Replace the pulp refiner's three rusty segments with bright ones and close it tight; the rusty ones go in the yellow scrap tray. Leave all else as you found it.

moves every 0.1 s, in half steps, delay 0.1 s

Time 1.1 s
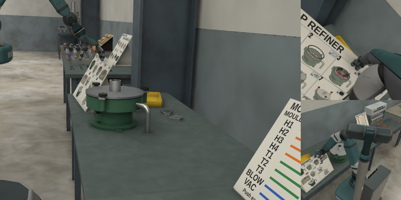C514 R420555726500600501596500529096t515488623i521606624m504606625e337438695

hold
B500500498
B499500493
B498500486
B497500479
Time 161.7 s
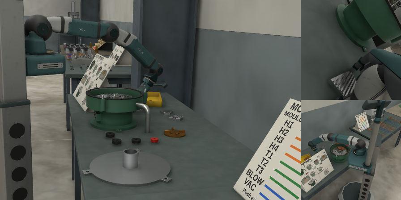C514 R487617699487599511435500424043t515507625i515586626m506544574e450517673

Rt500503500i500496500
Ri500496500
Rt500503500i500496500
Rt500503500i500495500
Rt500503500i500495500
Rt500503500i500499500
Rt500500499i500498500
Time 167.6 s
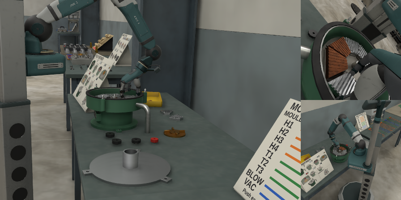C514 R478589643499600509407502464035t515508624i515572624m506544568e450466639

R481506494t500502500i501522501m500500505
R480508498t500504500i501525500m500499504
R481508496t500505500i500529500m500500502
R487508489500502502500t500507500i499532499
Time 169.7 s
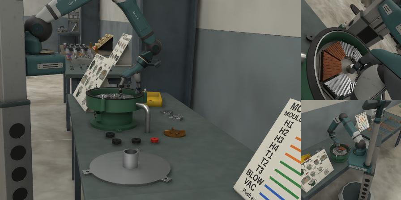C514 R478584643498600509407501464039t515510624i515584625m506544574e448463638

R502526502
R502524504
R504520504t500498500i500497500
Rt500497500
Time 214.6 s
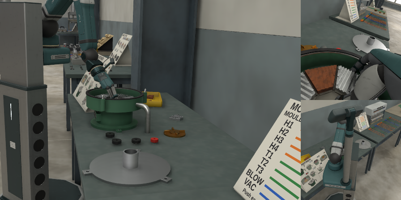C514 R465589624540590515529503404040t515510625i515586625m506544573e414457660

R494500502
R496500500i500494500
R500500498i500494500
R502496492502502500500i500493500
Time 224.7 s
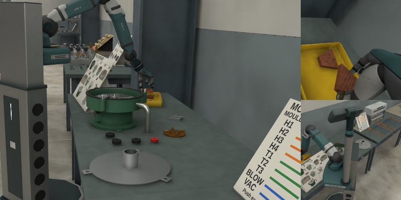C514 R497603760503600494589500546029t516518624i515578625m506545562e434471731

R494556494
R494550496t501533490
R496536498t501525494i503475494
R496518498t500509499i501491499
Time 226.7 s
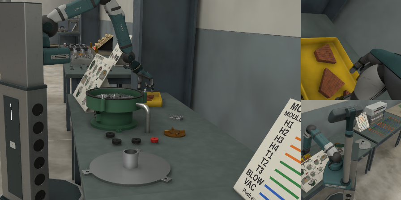C514 R498601754505600497591497540041t515508625i515585626m506543574e436471729

R555498385512542503500t500499500i500502500
R557508381514542501500m500500501
R555510379514542501500
R555512377514542501500i500501500
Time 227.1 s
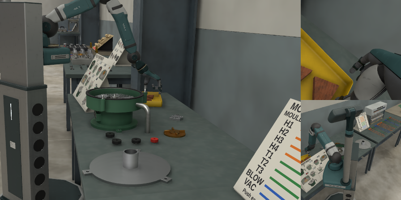C514 R508601732503600505599496511042t515508625i515586626m506543575e439471717

R557512375512542501500
R560514373512540499500t500499500
R558516373512540499500
R556518373512540497500
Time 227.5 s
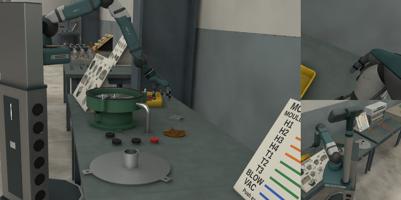C514 R520604707505599513598497481043t515507625i515586626m506543575e443476704

R553516375512538497500
R551514377512536497500
R545512386510532497500
R538510398510528495500i500501500
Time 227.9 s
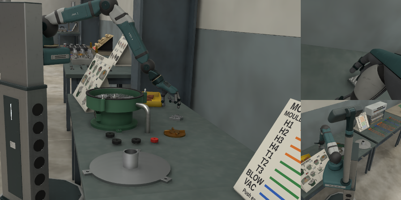C514 R532607683511597521590499456043t515507625i515586626m506543575e446485691

R529506424508522496500
R521502449504514496500
R511502475502506498500
hold
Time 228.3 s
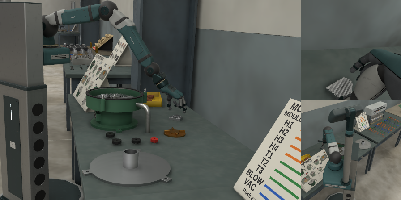C514 R538608670516596524583500444044t515507625i515587626m506543575e447492684

R498500496
hold
hold
hold
R498512502504504498500
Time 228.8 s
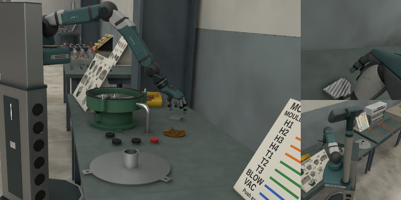C514 R538608669516596524582500443044t515507625i515587626m506543575e447492683

R496524502506508494500
R496534502506508494500
R498534502
R498530502502502498500
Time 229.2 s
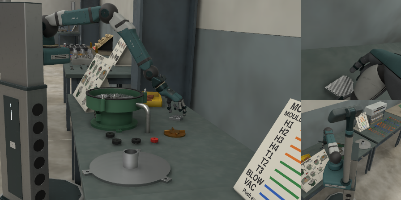C514 R537612669520595526580500440044t515507625i515587626m506543575e447495683

R500524500
R500514500
hold
R498502500
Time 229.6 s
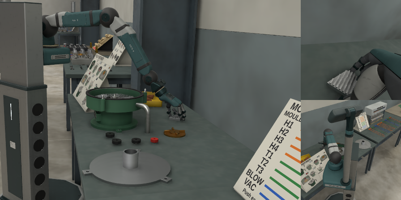C514 R537617669521594526579500439044t515506625i515587626m506543575e448500683

Rt500504500i500496500
hold
Ri500496500
R500500498500500500500t499504500i500496500
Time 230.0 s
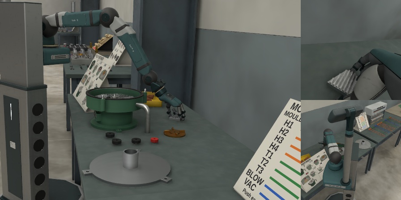C514 R537617670521594527579500439041t516507625i515584626m506543575e448500683

Ri500501500
Rt499504500i500501500
R500502500
Rt500504500
hold
Rt500504500
hold
Rt500499500
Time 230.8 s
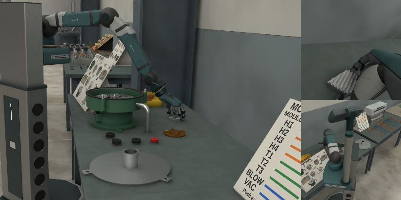C514 R537617670520594527579500439038t515511625i515584626m506543575e448500683

Rt500504500i500495500m500500499
Rt500509499i500490499m500500497
Rt500516498i501485498
Rt500514498i501487498m500500497
Rt500517498i501485498m500500497
Rm500500497
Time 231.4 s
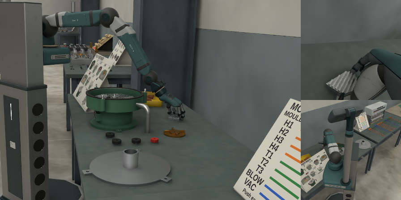C514 R537617670520594527579500439030t516516624i515578625m506543571e448500683

Rt500517497m500500497
Ri502485498m500500497
Rm500500497
hold
Rm500500497
R502500500498496502500
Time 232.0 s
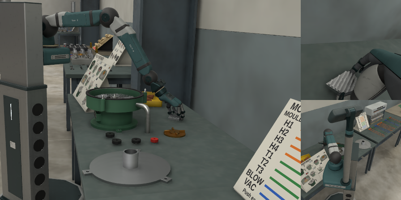C514 R537617670520594527579500439030t516516624i515577625m506543566e448500683

R502500500494490506500
R504500500485480509500m500501499
R506500502477470513500
R506500504473460514500
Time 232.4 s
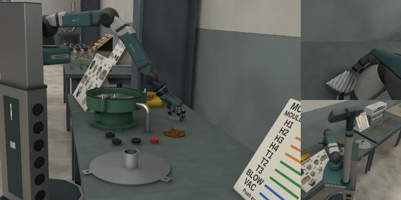C514 R537617669515596523583500445030t516516624i515578625m506544564e448500683

R504500506469456514500
R502500506469454510500
R502502508469456508500
R502502506474462506500
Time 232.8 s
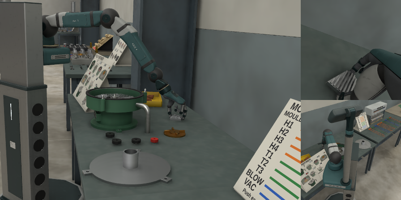C514 R537617669502600505596500472030t516516624i515578625m506544563e449501684

R502502504480472505500
R502502502488484501500
hold
R500502502498498500500
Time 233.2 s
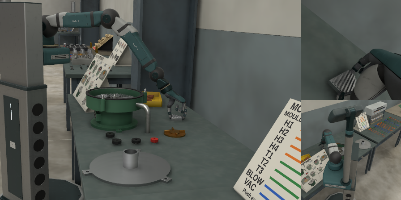C514 R538617669499599490600500493030t516516624i515578625m506544563e449501686

hold
hold
R500486500t501525495i503476495
R498466500t502532492i504469492
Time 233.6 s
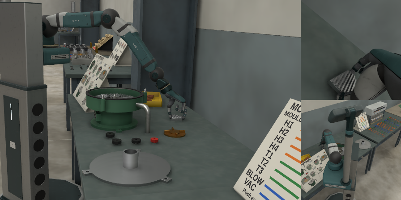C514 R538617670500599489600500494030t516516624i515578625m506544563e449501686

R498430500i503468491
R496402502502502500500t503533491i503467490
R496382500508508502500
R490378493514520507500
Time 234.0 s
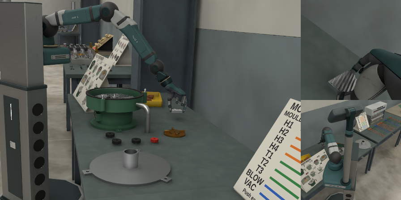C514 R537605670500599489600500494029t516517624i515577625m506544563e447490686

R479384479525538512500
R466398468535554516500
R458416459539566518500
R455436455537570520500
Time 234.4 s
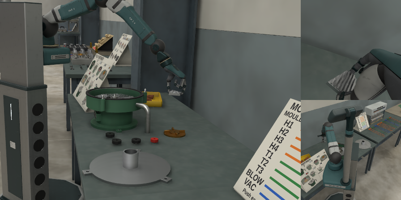C514 R533582667492599507595509471029t516517624i516577625m506544563e440474685

R454454459535570520500
R454464461533572520500
R452474463531574520500
R450480463529576522500
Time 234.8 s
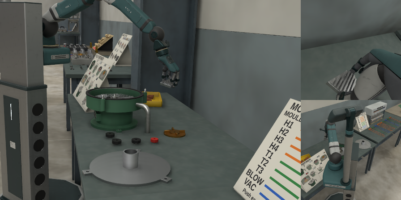C514 R523572661490593536568533434029t515517624i516577625m506544563e435467681

R450484463525576521500
R452486463523576523500
R450486465521576523500
R450484469517576525500
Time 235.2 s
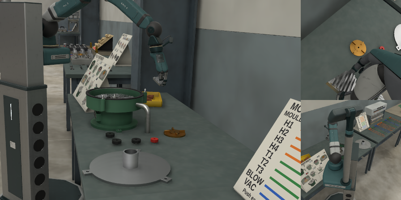C514 R514568654502584555520553418029t516517624i516577625m506544563e432465677

R452482469515576525500
R454482471510576527500
R452484471508578529500
R450484471506576530500
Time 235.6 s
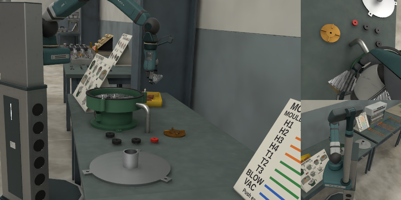C514 R505565648519580557467560427029t516517624i516577625m506544563e429464674

R450484471504576532500
R450486471500576534500
R453488473498574536500
R457492475496572538500
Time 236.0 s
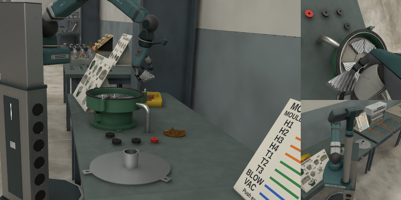C514 R495562641530584545423550459029t516517624i516577625m506544563e428465670

R459500476492572540500
R457510475490572541500t504534490m500501499
R457524473488568541500
R461540474486564541500
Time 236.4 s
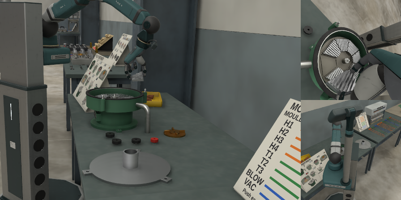C514 R485562635524593526403524503029t516517624i516577625m506545563e430470666

R469564480486552537500
R477580487488538529500
R486572493493522516500
R494550498496508506500
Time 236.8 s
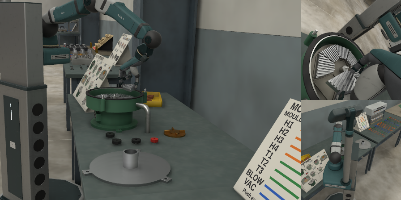C514 R478575630506599511408501539029t517517624i516577625m506545562e434485660

R498524500
R500508500500500500500
R500498500
hold
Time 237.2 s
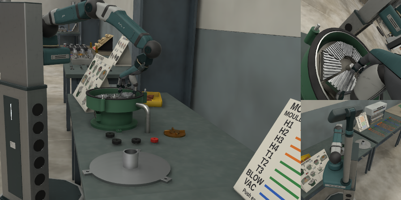C514 R477582630503600509410499543029t517517624i516577625m506545562e436490659

R500498500
R500508498
R502516496
R500520498
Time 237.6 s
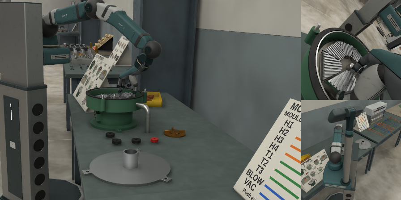C514 R477583630503600509410499543029t517517624i516577625m506545562e436490659

R500518500
R500516500
R500516500t501526494i502475494
Rt500509499i500491499
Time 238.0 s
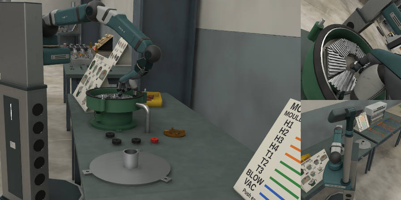C514 R477587629503600509410499543029t517517624i516577625m506545562e436494658

R498502502t500499500i500501500
R496500504t501497500i501503500
R494500504500500500500t501495500i501504500
R494500506t499493499i500506500m500499505
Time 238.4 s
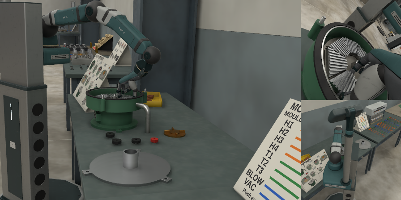C514 R477588630504600509410500543033t517515625i515580625m506545562e436493658

R492500508t499495500i500503500m500498507
R490502505t499498500i499500500m500499508
R488502501t499501500m500500506
R492500504m500500505
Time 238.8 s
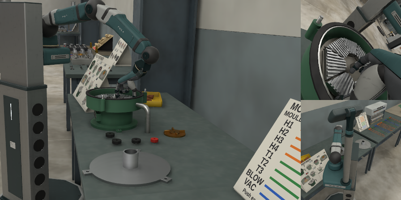C514 R475588631504600509410500543041t516508624i515584625m506544569e436491659

R494500508t499504500
R496498504
R494498498t499506500
R498498498
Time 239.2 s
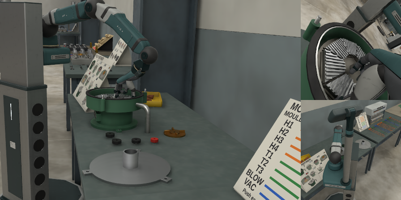C514 R474589631504600509410500543042t516507624i515583625m506543574e435490659

R504498500t499508500
R510494499t500508500
R512488497t500508500
R508474496
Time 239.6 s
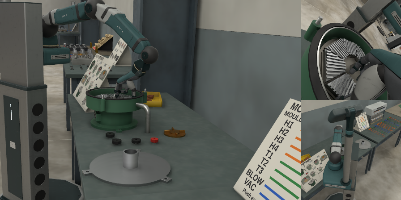C514 R475588631504600509410500543038t515510624i515583625m506544574e436491659

R502462498
R500462498t500497500
R500470498t500496500
R500482500t500496500
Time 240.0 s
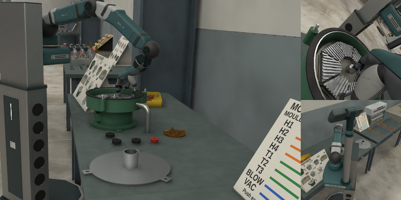C514 R476582630504600509410500543033t515515624i515583625m506544574e435488659

R500494500
hold
hold
hold
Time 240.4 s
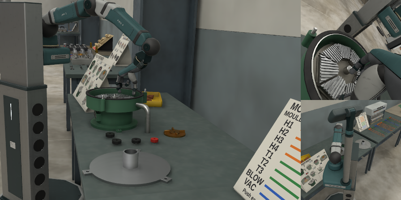C514 R476579630504600509410500543037t515512624i515583625m506544574e435487659

R500488500502494494500
R498476500505486486500
R496472500508474474500
R494474498512460465500
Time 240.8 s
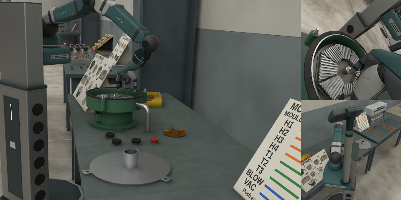C514 R476577630510599512407505537037t515512624i515583625m506544574e433483660

R494478498512450461500
R494484496510444459500
R494488498506440458500
R496490498502438458500
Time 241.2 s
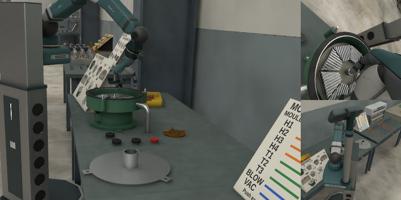C514 R476573630530591527405530503037t515511624i515583625m506544574e426469662

R498492498500436462500
R500492498496436466500
R502494498494436468500
R502494498490434469500
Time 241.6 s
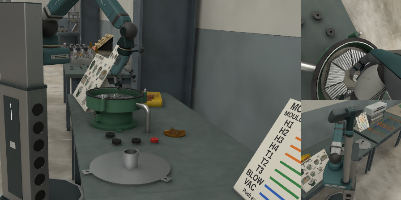C514 R476571630538582543425554462037t515511624i515583625m506544574e419459664

R502494498488434471500
R502494498484432473500
R502494500481432477500
R502494500479434479500
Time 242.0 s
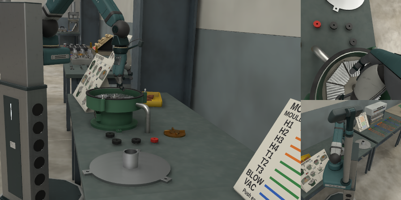C514 R476570630531580551463560429037t515511624i515583625m506544574e414454666

R502494502475434481500
R502496502473434484500
R502494504471434486500
R504494504469436488500
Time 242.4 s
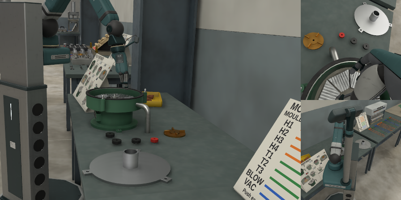C514 R476569630516586548509547412037t515511624i515583625m506544574e411450669

R504494506467436490500
R502496506464436492500
R502496504462442494500
R502498504464448496500
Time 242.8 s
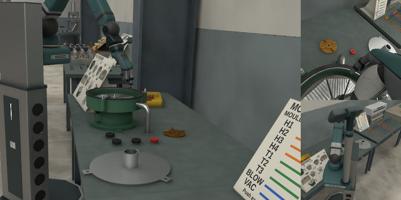C514 R476568630504595530552523418037t515511624i515583625m506544574e408447671

R502498506468456496500
R502498506472462498500
R500500506476468499500
R498502506478472501500
